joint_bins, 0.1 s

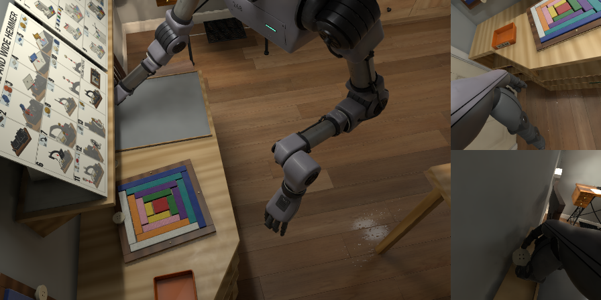R joints 13 20 43 -28 -51 140, 441 -596 821, 44 -14 -88, -43 -90 -7, 21, tips 14 21 124, 23 70 126, 5 43 71, -11 40 62, -27 38 56. L joints -32 9 126 6 -80 6, 224 299 915, -38 0 -92, -92 -1 38, 96, tips 15 12 123, 26 -105 124, 5 -106 125, -16 -106 122, -40 -102 103. Torso joints 705. Base. Camera 628 542 1881, -35 -44 -82, -76 65 -3

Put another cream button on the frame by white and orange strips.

120 129 147 133 119 120 16 128 128 128 128 128 128 128 128 128 128 128 127 128 128 128 128 128 128 128 128 128 255 128 128 128 128 128 128 128 128 128 128 128 128 128 128 128 128 128 128 128
